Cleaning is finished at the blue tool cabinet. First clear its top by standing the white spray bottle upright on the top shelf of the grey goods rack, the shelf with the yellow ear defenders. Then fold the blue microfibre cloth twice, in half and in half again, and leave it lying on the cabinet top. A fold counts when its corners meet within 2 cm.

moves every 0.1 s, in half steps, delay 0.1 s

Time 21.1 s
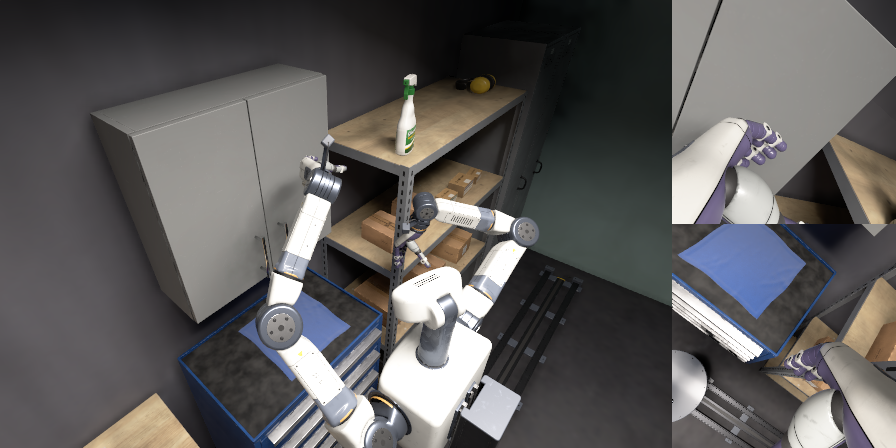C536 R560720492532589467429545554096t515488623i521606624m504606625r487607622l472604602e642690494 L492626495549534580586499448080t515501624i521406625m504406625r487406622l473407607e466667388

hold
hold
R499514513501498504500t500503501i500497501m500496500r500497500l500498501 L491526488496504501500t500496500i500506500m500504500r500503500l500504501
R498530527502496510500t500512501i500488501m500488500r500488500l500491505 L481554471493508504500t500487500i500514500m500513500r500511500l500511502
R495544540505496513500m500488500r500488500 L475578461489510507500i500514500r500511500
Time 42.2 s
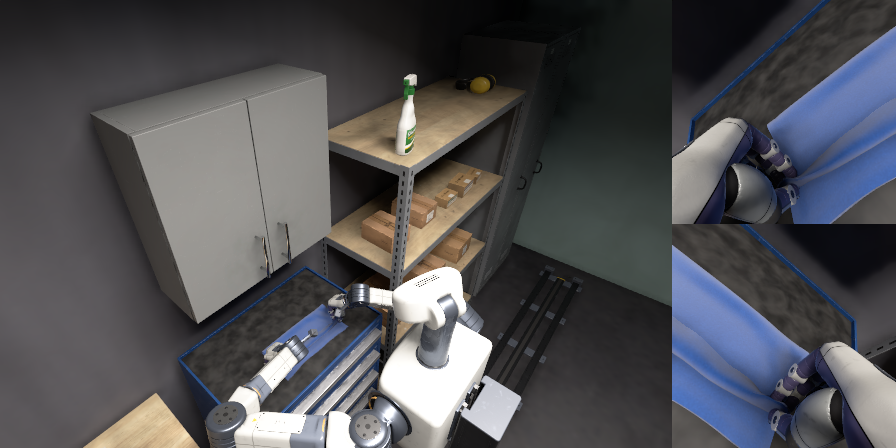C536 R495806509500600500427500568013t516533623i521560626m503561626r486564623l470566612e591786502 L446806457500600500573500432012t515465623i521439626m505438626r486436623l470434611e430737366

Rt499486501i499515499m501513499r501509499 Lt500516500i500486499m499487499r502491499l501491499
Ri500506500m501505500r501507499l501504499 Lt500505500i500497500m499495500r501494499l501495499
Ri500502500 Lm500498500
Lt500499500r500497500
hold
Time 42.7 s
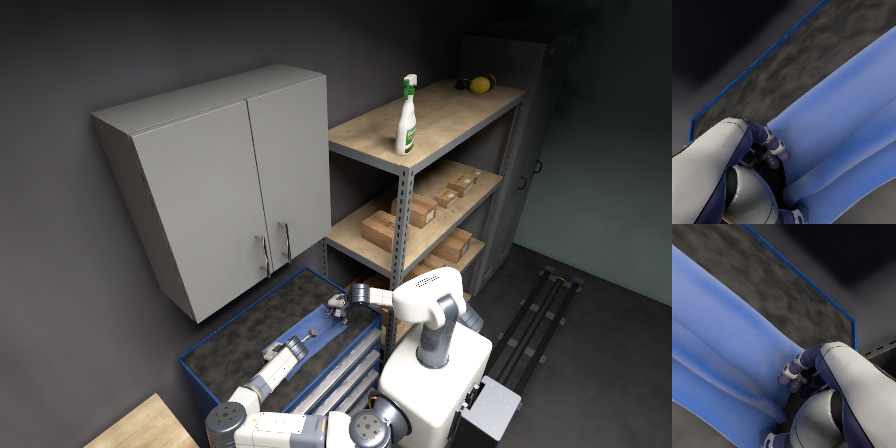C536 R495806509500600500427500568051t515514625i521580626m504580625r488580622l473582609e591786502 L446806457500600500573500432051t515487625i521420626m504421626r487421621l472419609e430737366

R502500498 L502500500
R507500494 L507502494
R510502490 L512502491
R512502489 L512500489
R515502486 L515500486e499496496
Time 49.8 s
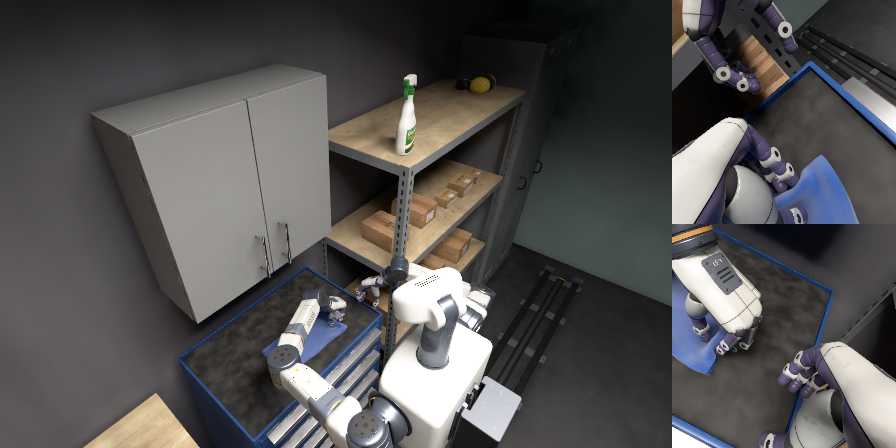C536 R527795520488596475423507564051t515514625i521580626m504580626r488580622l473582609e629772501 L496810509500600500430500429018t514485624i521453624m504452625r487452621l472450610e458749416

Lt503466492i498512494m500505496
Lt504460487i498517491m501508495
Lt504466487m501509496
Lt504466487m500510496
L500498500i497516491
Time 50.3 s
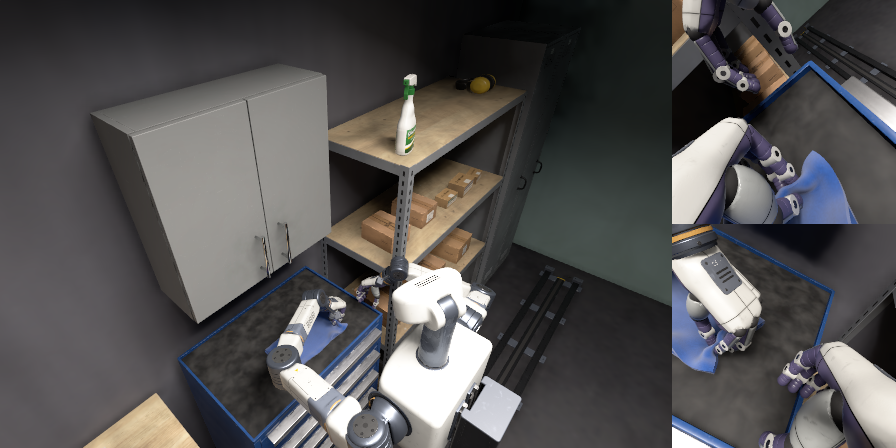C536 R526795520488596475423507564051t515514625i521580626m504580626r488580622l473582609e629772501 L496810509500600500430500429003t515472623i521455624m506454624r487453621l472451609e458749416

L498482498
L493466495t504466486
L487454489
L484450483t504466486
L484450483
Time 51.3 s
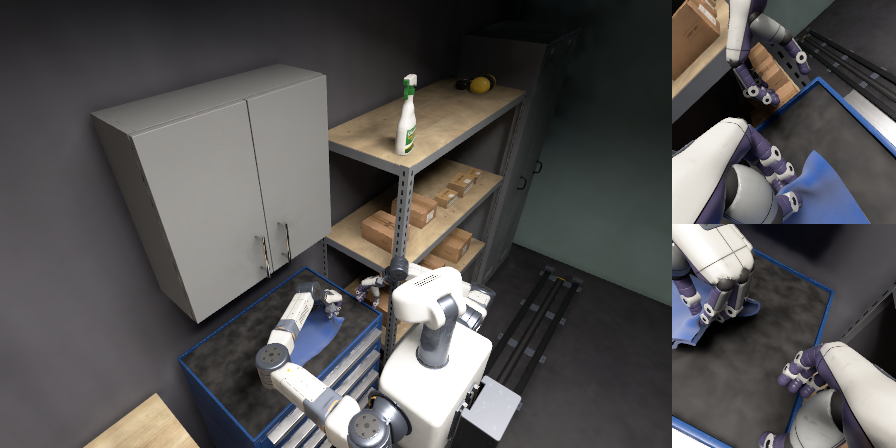C536 R526795520488596475423507564051t515514625i521580626m504580626r488580622l473582609e629772501 L492796506500600500430500429002t515471624i521454624m505453625r487453621l473451609e452741412

hold
hold
L482484484
L463466465
L445452449
L439450440e451472439
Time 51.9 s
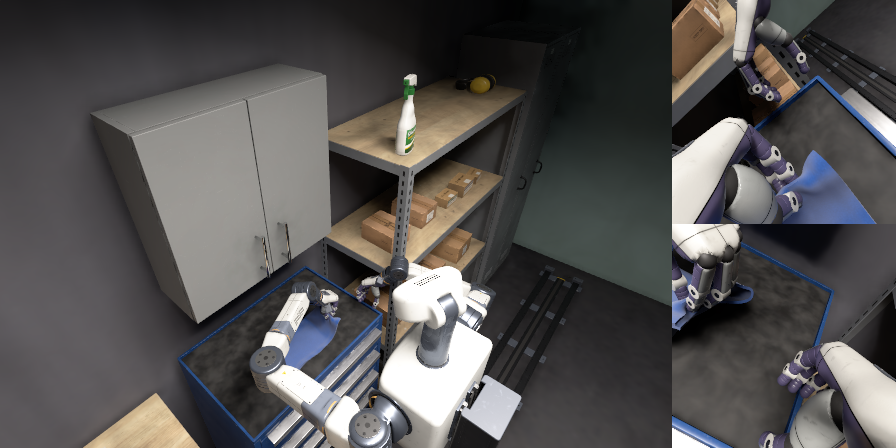C536 R527795520488596475423507564051t515514625i521580626m504580626r488580622l473582609e629772501 L488792501500600500430500429002t515471624i521454624m505453625r487453621l473451609e449740408

L434460435e454478434
L434474433e460490431
L432494433e463496426
L431514431
L437528438
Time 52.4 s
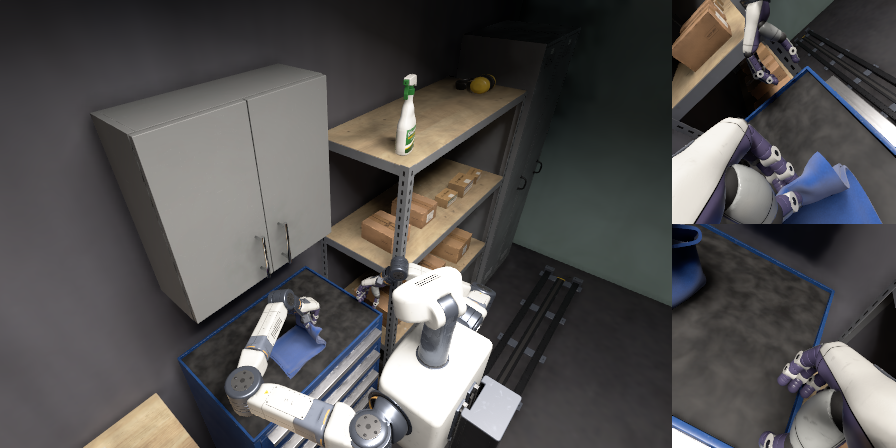C536 R527795520488596475423507564051t515514625i521580626m504580626r488580622l473582609e629772501 L468785481500600500430500429002t515471624i521454624m505453625r487453621l473451609e435736386

L445536449
L455546455
L458550458
L463548465
L471542472e497512476
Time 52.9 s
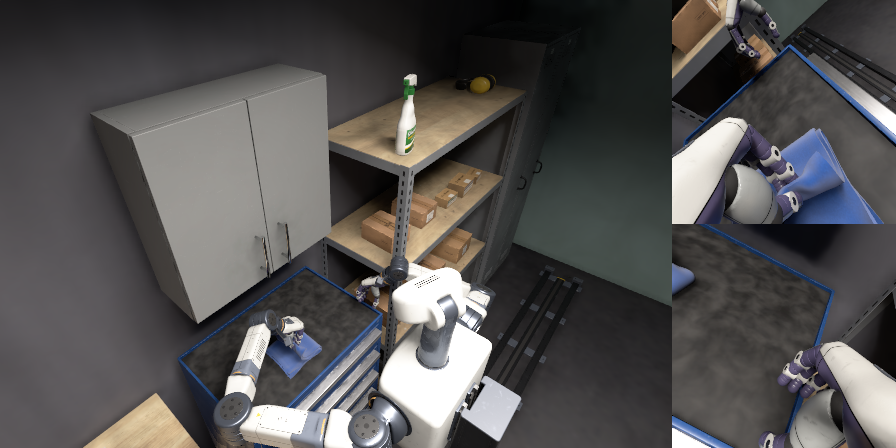C536 R526795520488596475423507564051t515514625i521580626m504580626r488580622l473582609e629772501 L456797470500600500430500429002t515471624i521454624m505453625r487453621l472451609e432743373

L484528483e499506486
hold
L500500500
hold
hold
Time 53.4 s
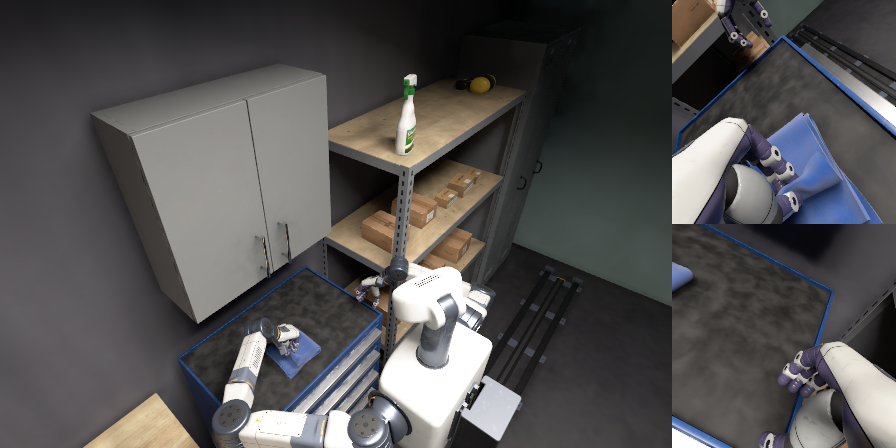C536 R526795520488596475423507564051t515514625i521580626m504580626r488580622l473582609e629772501 L454800467500600500430500429002t515471624i521454624m505453625r487453621l472451609e432744372

L492506490
L483512481
L486520485
L495524495
L500518500
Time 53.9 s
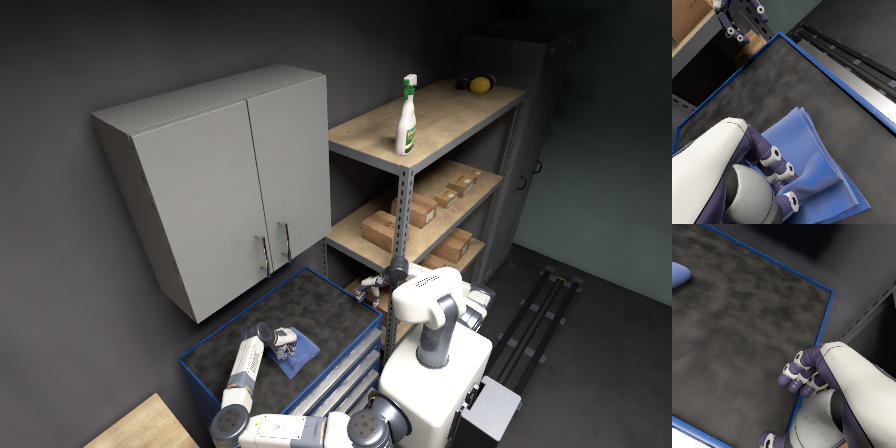C536 R526795520488596475423507564051t515514625i521580626m504580626r488580622l473582609e629772501 L451804465500600500430500429002t515471624i521454624m505453625r487453621l472451609e432746369

hold
hold
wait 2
Lt504467487i497517491m500509495
L500500500t502477492i499506497m499499498r499492502l498493501
Lt500498499i500484502m499483501r499479502l497479502
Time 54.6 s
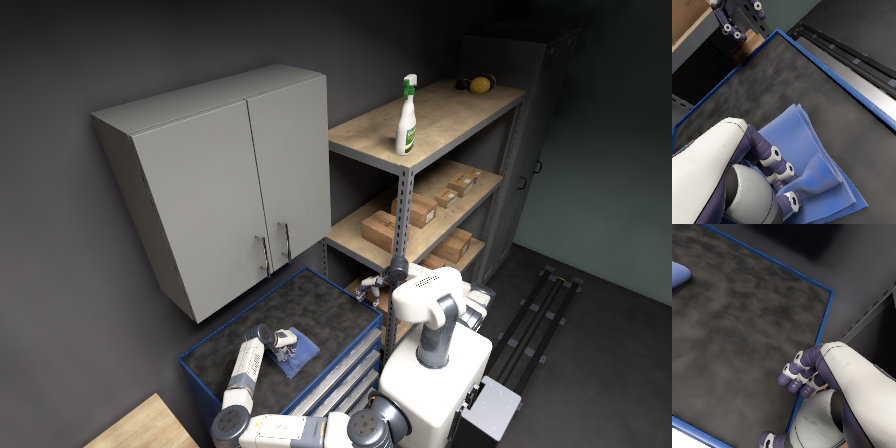C536 R526795520488596475423507564051t515514625i521580626m504580626r488580622l473582609e629772501 L452805465500600500430500429002t515471624i521454624m505453625r487453621l472451609e432747369

Lt500515501i500473502m500471502r499471501l499472500
Lt500520501i499470500m500471500r500480499
Lm500483499r502492498
Lt500506500r501494499l502493499
Li500498500
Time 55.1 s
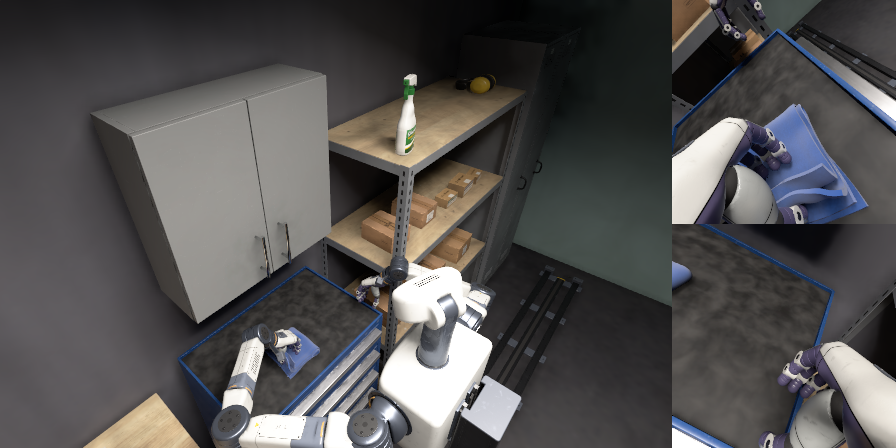C536 R526795520488596475423507564051t515514625i521580626m504580626r488580622l473582609e629772501 L452805465500600500430500429052t515487624i521420625m504420625r487424622l471421610e432746369

Lt500499500
hold
L498500498
L495500495
L492502492
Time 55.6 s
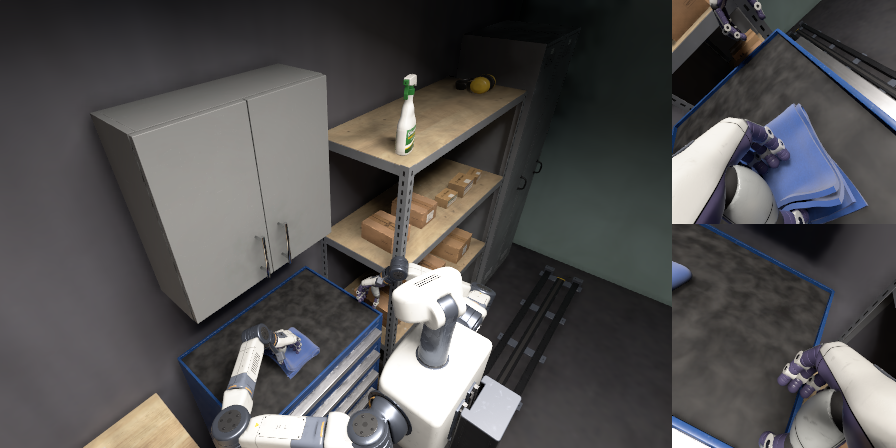C536 R526795520488596475423507564051t515514625i521580626m504580626r488580622l473582609e629772501 L451805465500600500430500429053t515487624i521419626m504419625r487420622l473417609e432746369

L489502488
L487500487
L482500482
L476500477
L468500466
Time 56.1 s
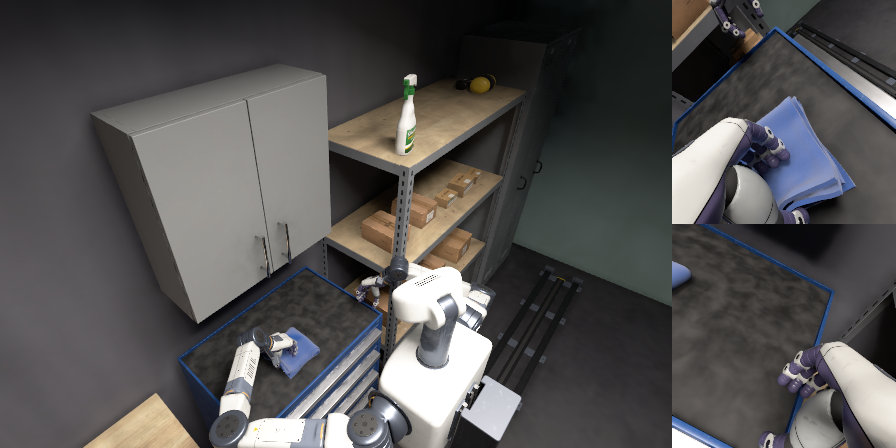C536 R526795520488596475423507564051t515514625i521580626m504580626r488580622l473582609e629772501 L448805461500600500430500429052t515487624i521419626m504419625r487420622l473417609e432747366

L461498462e496492462
L460486460e494486466
L465468465e495482468
L471442472e494474475
L476424477e495466477
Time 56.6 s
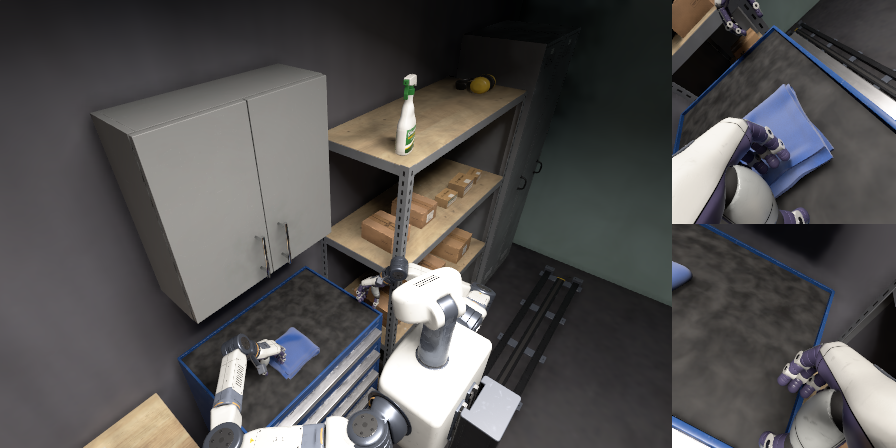C536 R526795520488596475423507564051t515514625i521580626m504580626r488580622l473582609e629772501 L437798450500600500430500429052t515487624i521419626m504419625r487420622l473417609e430743356

L482426482e495466487
L487444487
L492470494
L498490498
hold
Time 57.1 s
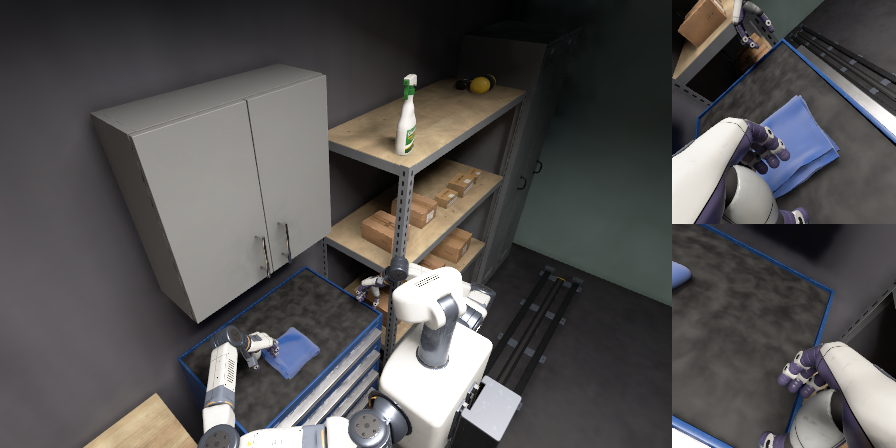C536 R526795520488596475423507564051t515514625i521580626m504580626r488580622l473582609e629772501 L434786447500600500430500429052t515487624i521419626m504419625r487420622l473417609e430738353

hold
hold
L505522487
L512542473
L514556464
L516558464
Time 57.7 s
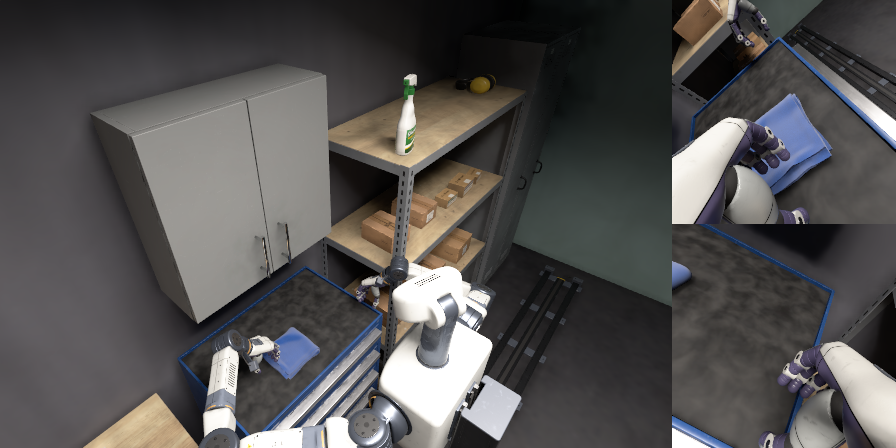C536 R526795520488596475423507564051t515514625i521580626m504580626r488580622l473582609e629772501 L436792444500600500430500429052t515487624i521419626m504419625r487420622l473417609e430741348

L514552470
L510542479
L506536488e502508491
L502536491e501506496
L501536496
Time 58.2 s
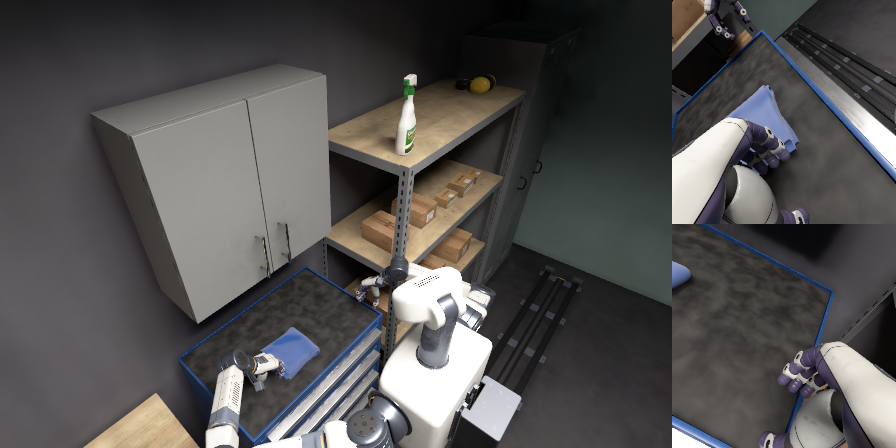C536 R526795520488596475423507564051t515514625i521580626m504580626r488580622l473582609e629772501 L439803438500600500430500429052t515487624i521419626m504419625r487420622l473417609e431744344

L502532498
L502520500
hold
hold
hold
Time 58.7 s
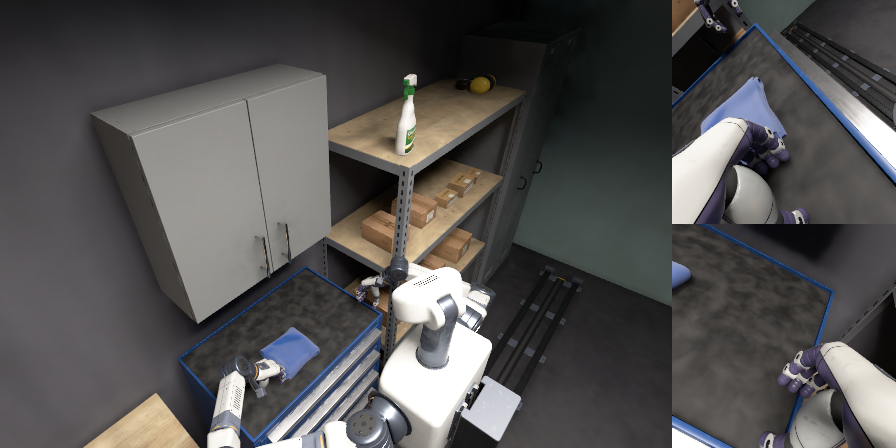C536 R526795520488596475423507564051t515514625i521580626m504580626r488580622l473582609e629772501 L439809437500600500430500429052t515487624i521419626m504419625r487420622l473417609e432746344

L506500507
L511500512
L513500513
L510500510
L508500508
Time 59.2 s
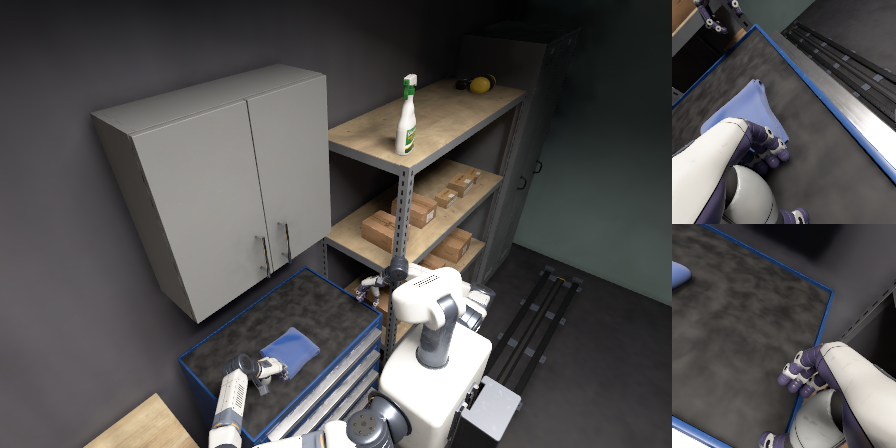C536 R526795520488596475423507564051t515514625i521580626m504580626r488580622l473582609e629772501 L441809440500600500430500429052t515487624i521419626m504419625r487420622l473417609e432747345

L508500506
hold
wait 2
L500500500
L500500502
L505500505
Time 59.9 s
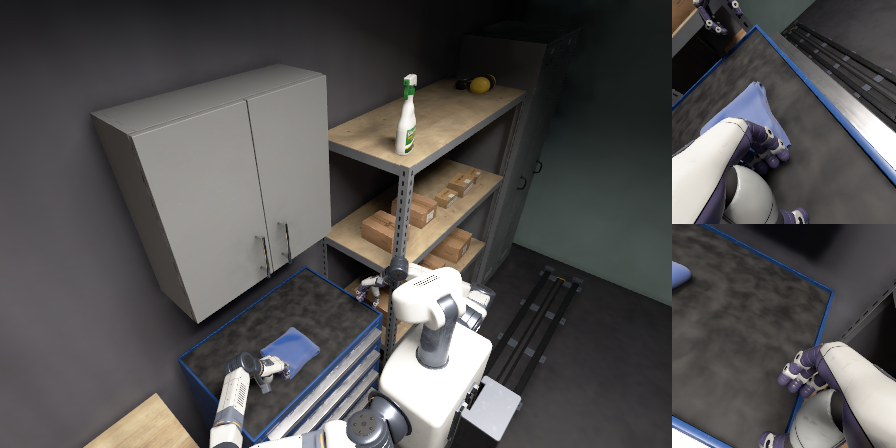C536 R526795520488596475423507564051t515514625i521580626m504580626r488580622l473582609e629772501 L442809441500600500430500429052t515487624i521419626m504419625r487420622l473417609e432747347

L505500505
L503500503
L495498495
L482496484
L475486479
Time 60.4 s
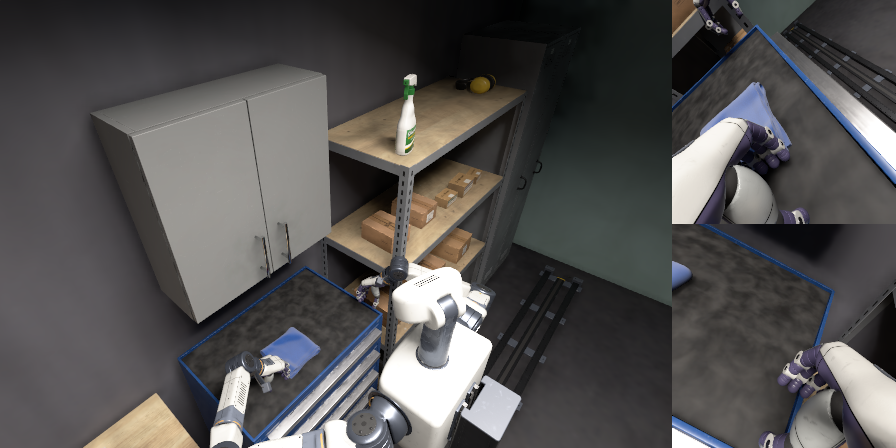C536 R526795520488596475423507564051t515514625i521580626m504580626r488580622l473582609e629772501 L442809441500600500430500429052t515487624i521419626m504419625r487420622l473417609e432747347

L476470485
L478448495
L477428499e494464499
L478422503
L482430504
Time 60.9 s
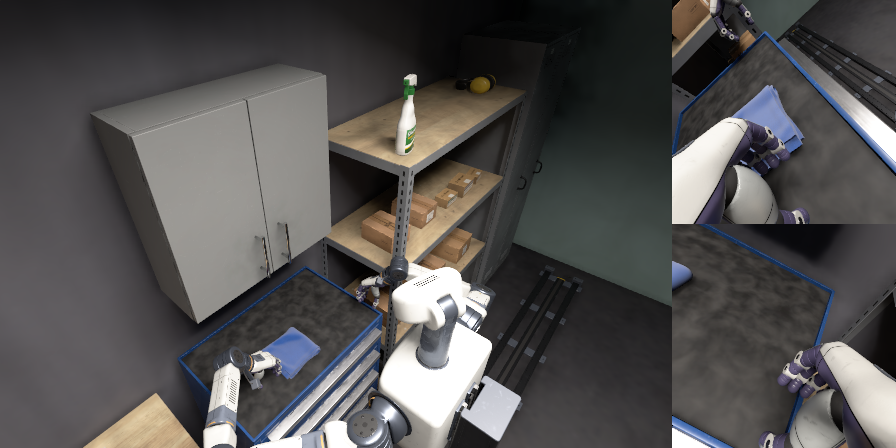C536 R526795520488596475423507564051t515514625i521580626m504580626r488580622l473582609e629772501 L435795438500600500430500429052t515487624i521419626m504419625r487420622l473417609e431740344

L488452503
L494476501
hold
hold
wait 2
L512514516505500495500t500496500i500502500m500501500r500503500l500503500
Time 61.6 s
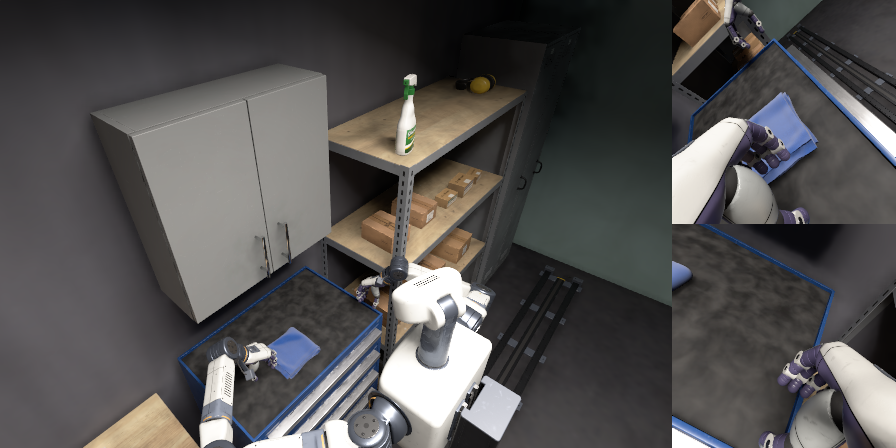C536 R526795520488596475423507564051t515514625i521580626m504580626r488580622l473582609e629772501 L434788439500600500430500429052t515487624i521419626m504419625r487420622l473417609e430738344

L525528531512500489500t501487499i500506500m500503500
L536540543515500484500t500495500i500503500m500502500
L539540547517500484500t501487498i500508499m500505499
L538538543515500486500t499505501i500499500m500501500
L530534534514500489500e505528515
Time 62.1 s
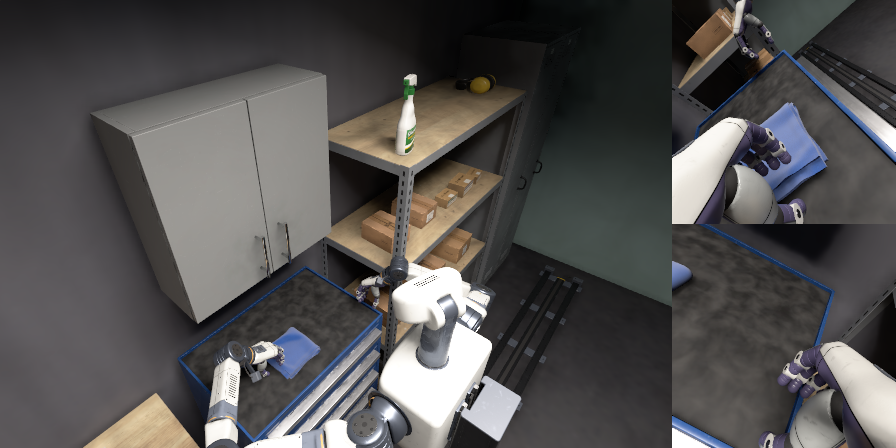C536 R526795520488596475423507564051t515514625i521580626m504580626r488580622l473582609e629772501 L441796447510599510431514429038t516477624i521425625m504423625r487422622l473420609e431745348

L522528526510500492500t499508501
L514526515507500494500
L508526510
L503526505502500498500
L503526503
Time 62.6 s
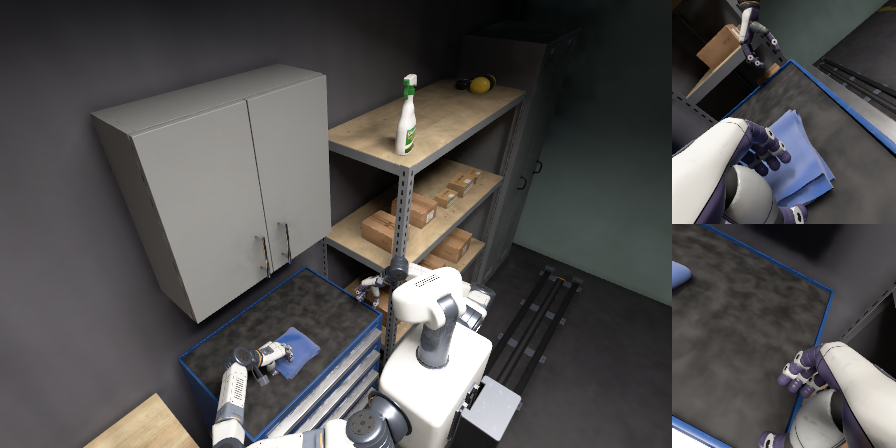C536 R526795520488596475423507564051t515514625i521580626m504580626r488580622l473582609e629772501 L447803454517597517432524431045t515483625i521423626m504423625r487422622l473420609e432752351

L502526502
L500518500
hold
hold
hold
L502500502503500497500t500494500i500505500m500505500r500506500l500504500
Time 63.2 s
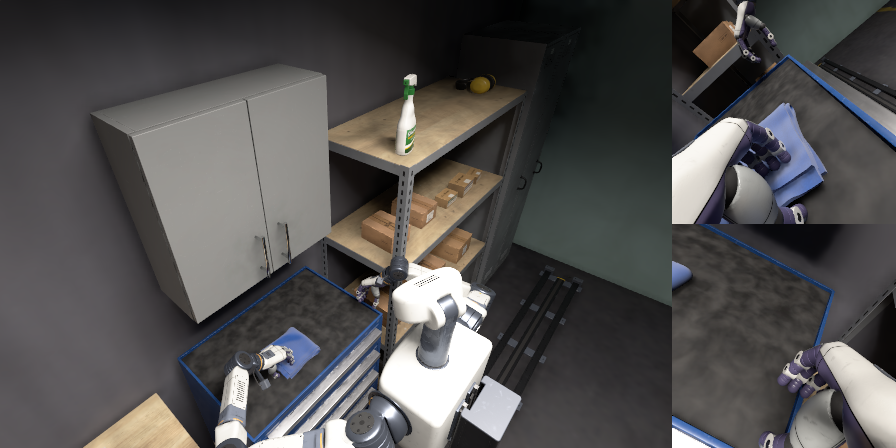C536 R526795520488596475423507564051t515514625i521580626m504580626r488580622l473582609e629772501 L447808454518597518432525431045t515483625i521423626m504423625r487422622l473420609e433755352

L503500503507500494500
L503502503506500492500t500494500i500506500m500505500r500506500l500504500
L503502503505500495500t500495500i500506500m500505500r500506500l500504500
L505498505502500500500t500495500i500506500m500505500r500506500l500504500
L505498505497500503500t500495500i500506500m500505500r500506500l500504500
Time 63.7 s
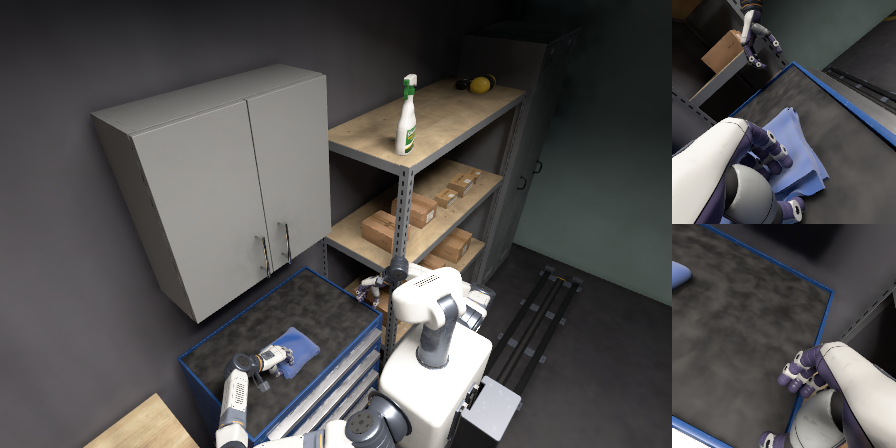C536 R526795520488596475423507564051t515514625i521580626m504580626r488580622l473582609e629772501 L448808455521595522433531432029t515475625i521431626m504430625r487432622l473426609e434757352

L505496505490500508500t500495500i500506500m500505500r500506500l500504500
L506494507485500516500t500495500i500507500m500505500r500506500l500505500
L508492508484500518500t500495500i500507500m500505500r500506499l500505500
L508494508483500516500t500494500i500507500m500505500r500506499l500505500e490464529
L508496506485500514500t500494500i500508500m500505500r500506500l500505500
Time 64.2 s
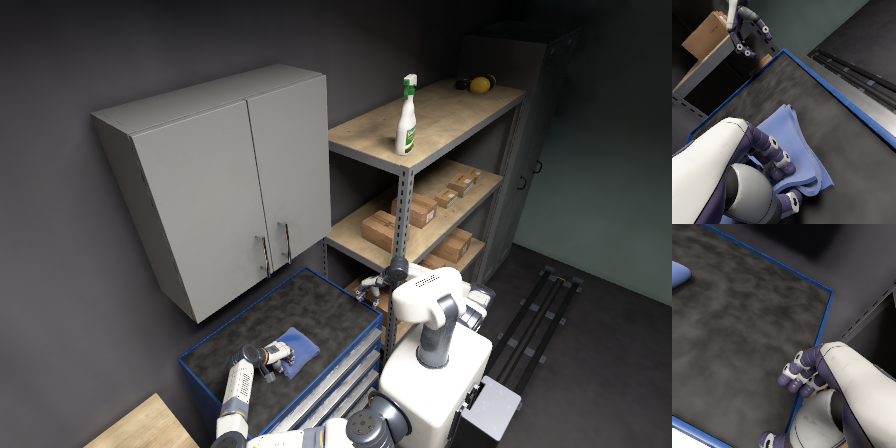C536 R526795520488596475423507564051t515514625i521580626m504580626r488580622l473582609e629772501 L449807456511599512431516430015t515468625i521439626m504437625r487441622l473433609e432752355

L505496505488500511500t500494499i500508499m500505500r500505500l500505500
L505498505494500508500t500493499i500510498m500506499r500505500l500505500
L505500505t500493499i500509498m500506500r500506500l500505500
Lt500497499i500504499m500506500r500505500l500505500
Lm500506500r500505500l500505500
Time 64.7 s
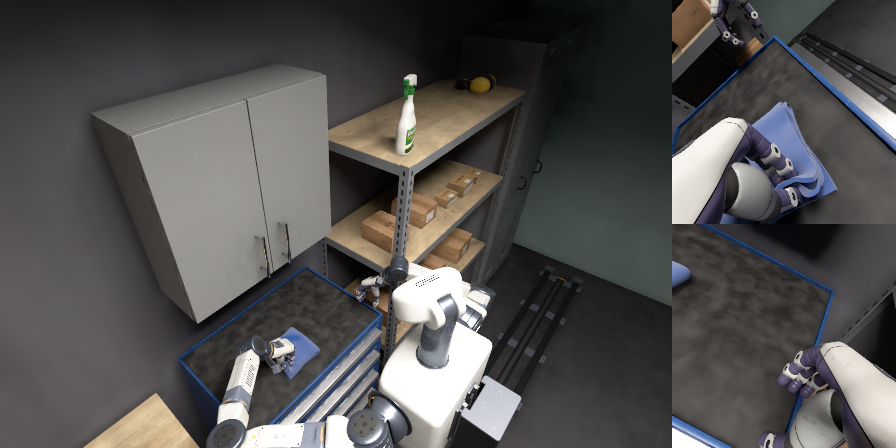C536 R526795520488596475423507564051t515514625i521580626m504580626r488580622l473582609e629772501 L451806458504600504430506429006t515466626i521446627m504444626r487449622l473441609e431747360

Lm500507499l500505500
Lt500493498i500502499m500505499l500506500
Lt502480494i499510496m501504497l500506500
L500498500t503467487i498516493m501507495
L500488502t505458480i498521490m501510494
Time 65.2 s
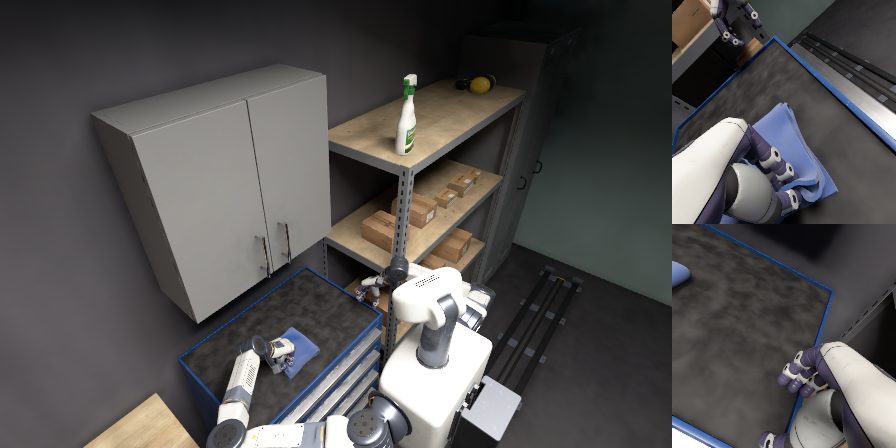C536 R526795520488596475423507564051t515514625i521580626m504580626r488580621l473582609e629772501 L451806458504600504430506429003t516468626i523451625m504449625r487453622l472451610e431747360

L503476503
L503468503i495519491
L503470503498500500500i497522489
L502482502
hold
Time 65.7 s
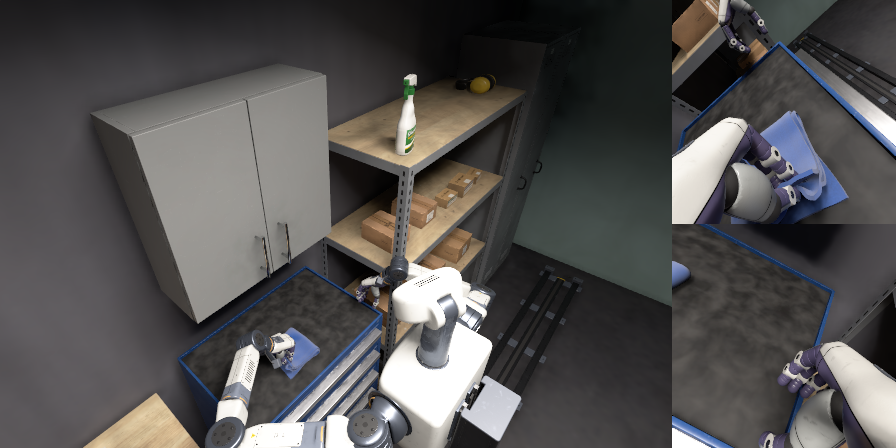C536 R526795520488596475423507564051t515514625i521580626m504580626r488580622l473582609e629772501 L451800458504600504430505429001t514465625i521449626m503450625r487453622l472451609e431745361

L500500500
hold
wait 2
L498512498497500505500
L497524497494500508500
L497528497492500508500
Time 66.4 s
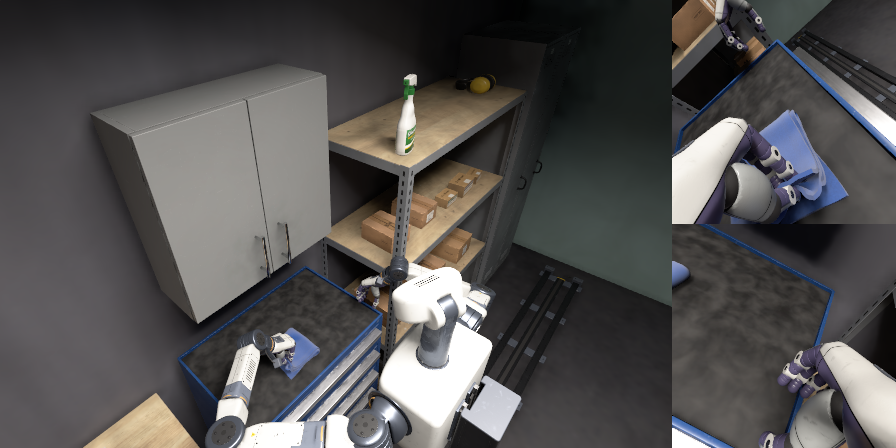C536 R526795520488596475423507564051t515514625i521580626m504580626r488580622l473582609e629772501 L451802458502600502430503429001t514465625i521449626m503450625r487453622l472451609e431744361

L497526497492500508500
L499516496
hold
hold
hold
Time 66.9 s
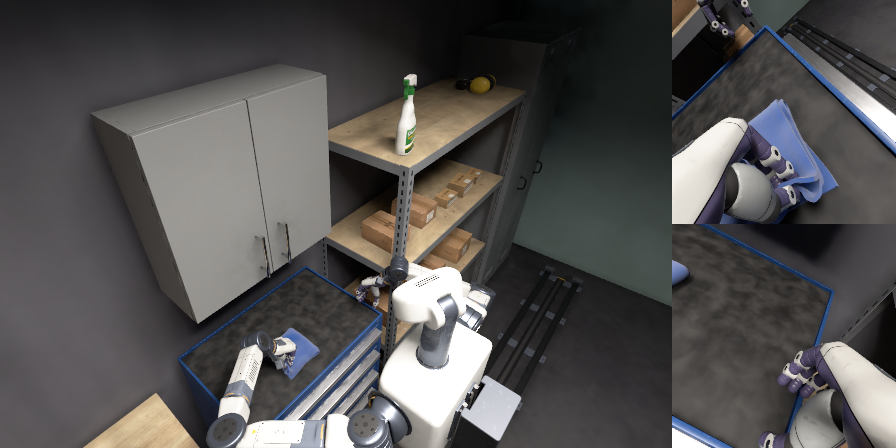C536 R526795520488596475423507564051t515514625i521580626m504580626r488580622l473582609e629772501 L450806457498600498430497429001t514465625i521449626m503450625r487453622l472451609e431745363

hold
L495500497t505465484i498519491m501507496r500498500l500498500
L492500494t503480492i499507496m501499498r500493500l500496500
L492500492t501498498i500492500m501490500r500487500l499486500
L495500495t501505500i500489500m501488501r500486500l500485500
Lt501507500i500490499m500490500r500490500
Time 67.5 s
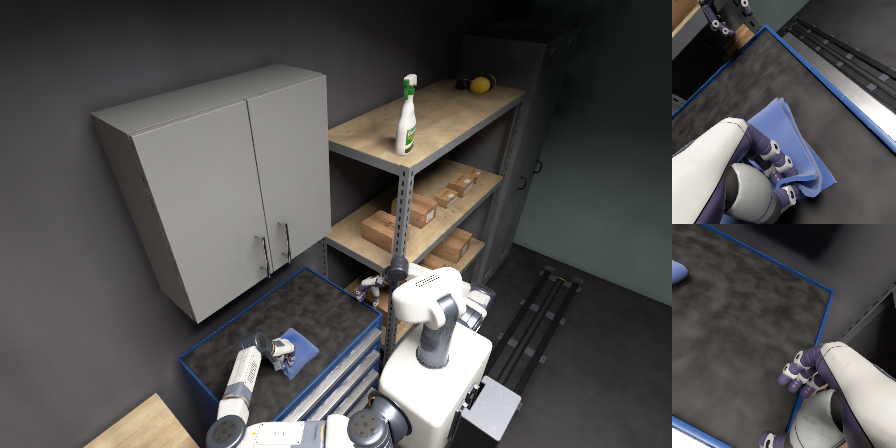C536 R526795520488596475423507564051t515514625i521580626m504580626r488580622l473582609e629772501 L449806456498600498430497429006t514464624i521442626m504442625r487443622l472442610e431745362

Lt501507500m500494500
Lt500502500i500497499m500499500
L500500500i500501500
Lt500498500i500499500m500499500r500503500l500503500
Lt501493499i500502500m500501500
Lt501488497i499505499m500502499r500503500l500503500
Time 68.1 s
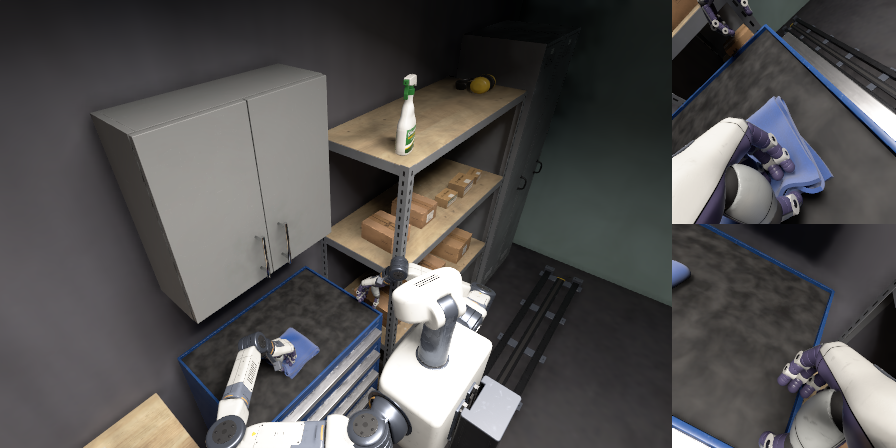C536 R526795520488596475423507564051t515514625i521580626m504580626r488580622l473582609e629772501 L449806456498600498430497429019t515469624i521435625m504435625r487438622l472436609e431745361

Lt501488496i499506498m500503499
Lt500494498i500504499r500502500l500502500
Lt500500501i500501500m500501500
Lt500502501
Lt500494498i500504499m500502500
L502500502t502481492i500511496m500506498r500501500l500501500
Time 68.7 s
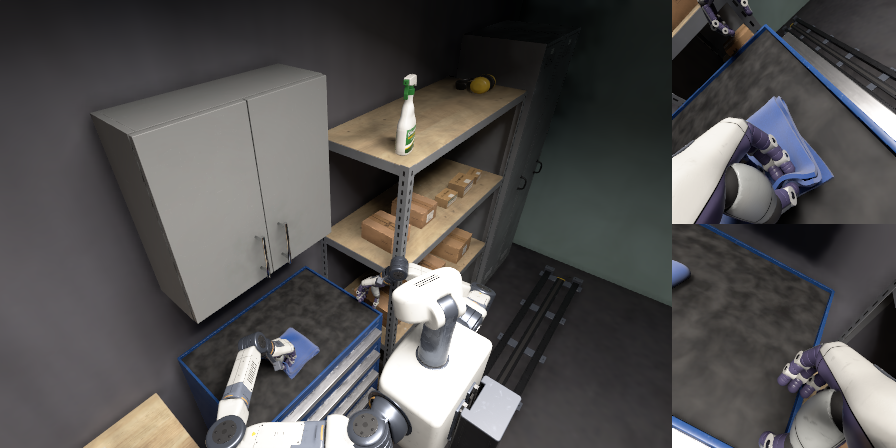C536 R526795520488596475423507564051t515514625i521580626m504580626r488580622l473582609e629772501 L449806456498600498430497429008t516462623i521439625m504438624r487441622l472439609e431745361

L503498503t503473487i499516494m500508497
L503498503m500508497r500501500
Lt503476487r500501500l500501500
Lt504475487i500516494r500502500l500502500
Li500517494m501508497
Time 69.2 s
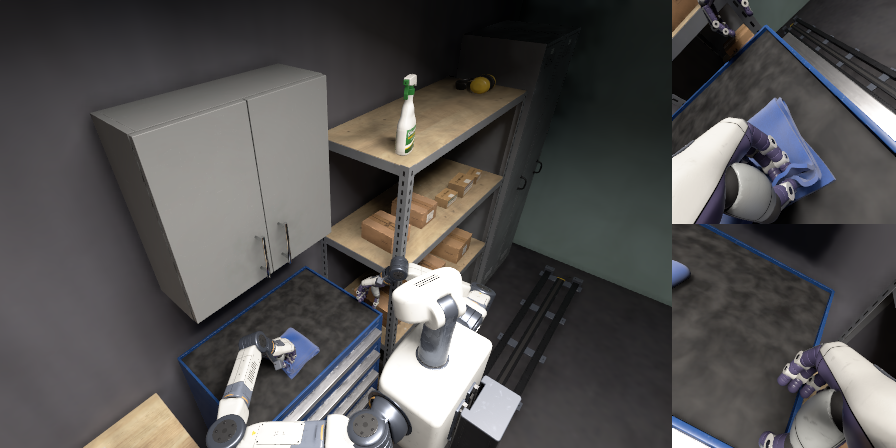C536 R526795520488596475423507564051t515514625i521580626m504580626r488580622l473582609e629772501 L449806456498600498430497429001t516457622i520440625m504441624r487444622l472442609e431745362

hold
Li500518493r500502500l500501500
Lt504474486m501509497
L502494502l500501500
L502482502502500498500e498488498
L503472503503500497500t503473486l501501500e497484497
L503470503503500497500i498518493
L505478503r500501500
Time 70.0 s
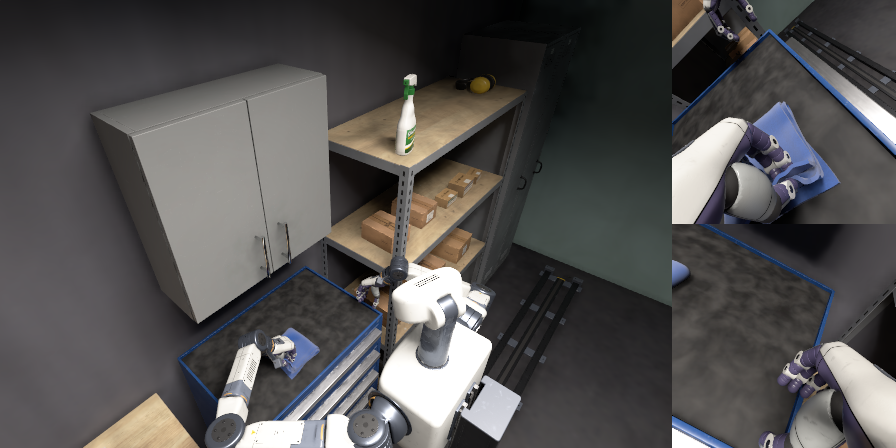C536 R526795520488596475423507564051t515514625i521580626m504580626r488580622l473582609e629772501 L450802457499600499430498429001t517457622i522441625m505442625r487445622l472444609e431743362

L502490500502500498500i499519493m500509496
L500498500l500501500
L498502500500500500500
Lt503472485i499519492m500509496r500501500
hold
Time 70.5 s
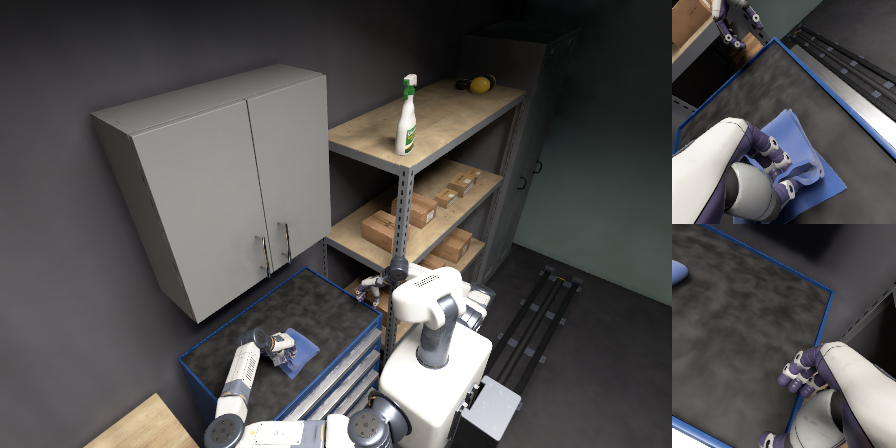C536 R526795520488596475423507564051t515514625i521580626m504580626r488580622l473582609e629772501 L450799457500600500430500429001t516457622i521441625m504442625r487446622l473445609e431742361

hold
L500512498498500502500
L497524497497500503500
L497530495497500503500
L497528497497500503500
L498518498
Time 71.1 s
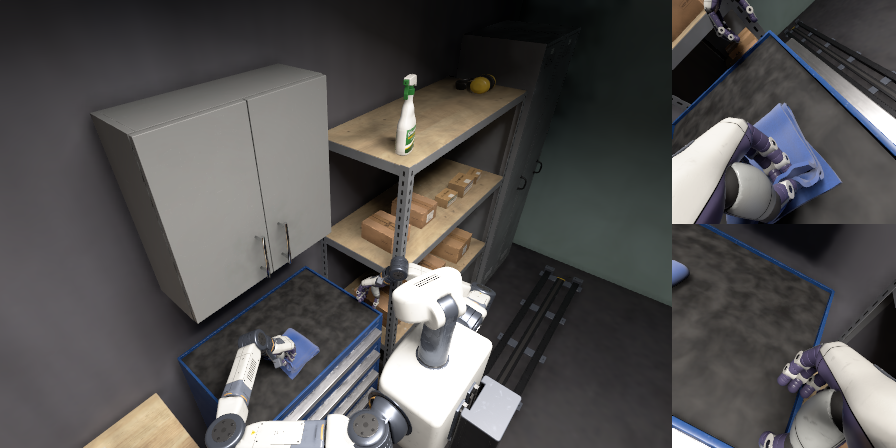C536 R526795520488596475423507564051t515514625i521580626m504580626r488580622l473582609e629772501 L450804456499600498430498429000t515457622i520441625m504442625r487447622l473445609e431744362

hold
L500500500
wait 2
L498500498t503476488i500517493m501507497r500499500l500499500
L495500495t501491496i501507497m501500499r500493500l499493500
L492500494t500510501i501495499m500493500r501489500l500491500
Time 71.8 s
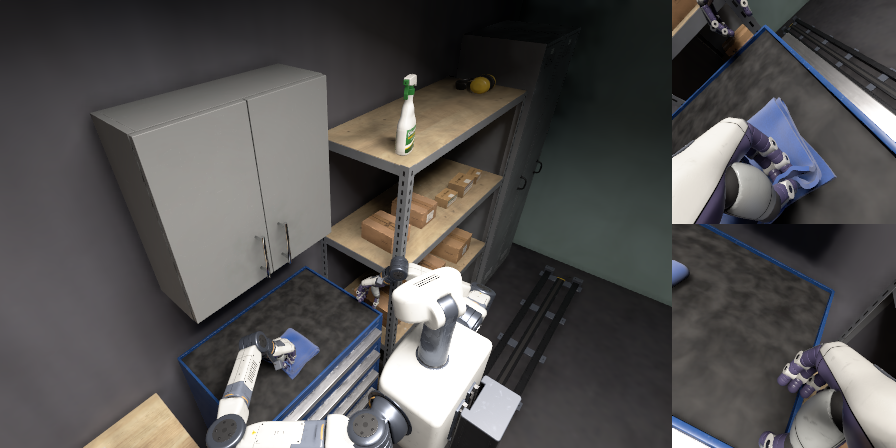C536 R526795520488596475423507564051t515514625i521580626m504580626r488580622l473582609e629772501 L449806456498600497430497429001t515457622i520441625m504442625r487446622l473444609e431744362

L492500494t499517502i501492500m500491501r501492499l500491500
Lt499518502i500491501m500491501r500491500l500492500
Lt500511501i500495501m500496500l500493500
Lt500503500l500496500
Lt500499500
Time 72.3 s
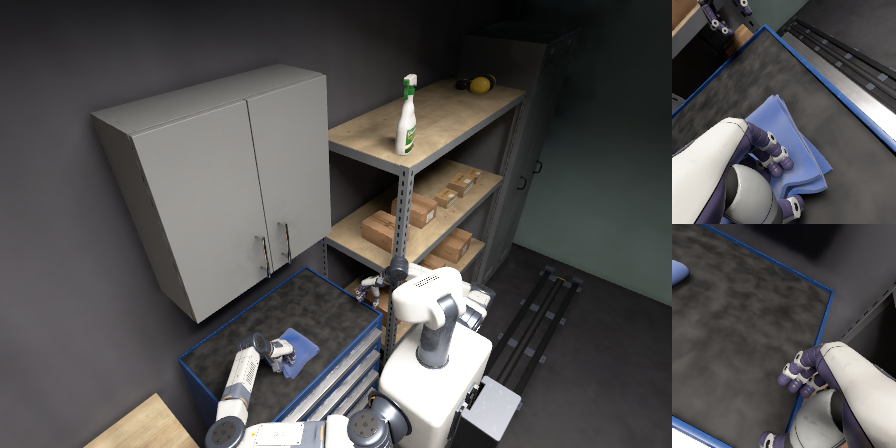C536 R526795520488596475423507564051t515514625i521580626m504580626r488580622l473582609e629772501 L448806455498600497430497429029t515476624i521432626m504432625r487432622l472430609e431745361

hold
hold
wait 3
L505500503t500495500i500506500m500504500r500505500l500505500
L508500508
L508500508t500495500i500506500m500504501r500506500l500506500
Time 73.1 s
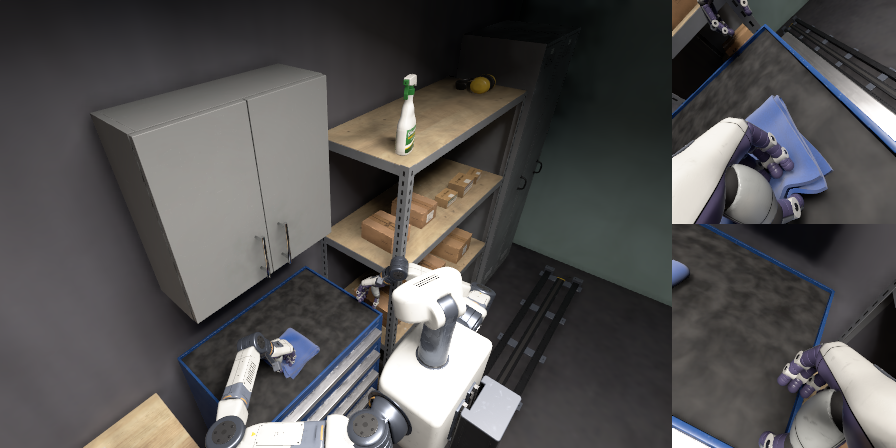C536 R526795520488596475423507564051t515514625i521580626m504580626r488580622l473582609e629772501 L449806455498600497430497429022t515472624i521435626m504434625r487435622l472433609e431745361

L508500508t500496500i500506500m500504501r500506500l500506500
L505498505t500496500i500506500m500505500r500506500l500506500
L503498503t500496500i500506500m500506500r500506500l501506500
Lt500495500i500506500m500506500r500506500l501506500
Lt500495500i500507500m500505500r500506500l500506500
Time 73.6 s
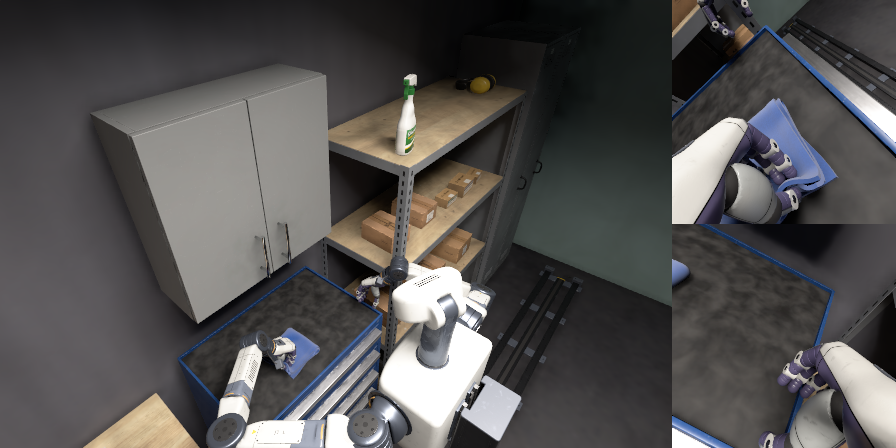C536 R526795520488596475423507564051t515514625i521580626m504580626r488580622l473582609e629772501 L450805457498600497430497429008t515466625i521444626m504442626r487444622l472442610e431745363

Lt500494500i500508499m500506500r500506500l500506500
Lt500493500i500508498m500506500r500506500l500506500
Lt500491499m500507499
Lt500488497i499506498m500504498
Lt502474490i498514494m501507496
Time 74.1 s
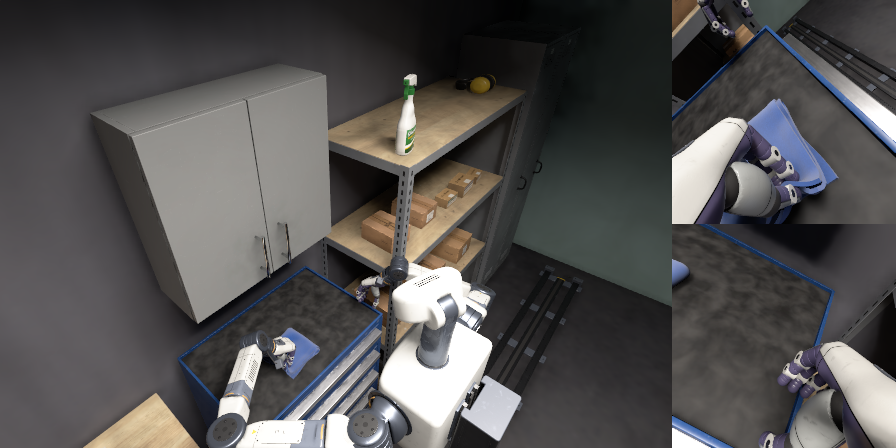C536 R526795520488596475423507564051t515514625i521580626m504580626r488580622l473582609e629772501 L450805457498600497430497429001t515465626i521449626m504449626r487453622l472451610e431745363

L500498500t504463482i497520490m501510494
L502488502502500500500t505459479i498523489m501511494
L505476503503500497500
L505472503503500497500t505462480e497486497
L505474503503500497500e497486497
L503484503
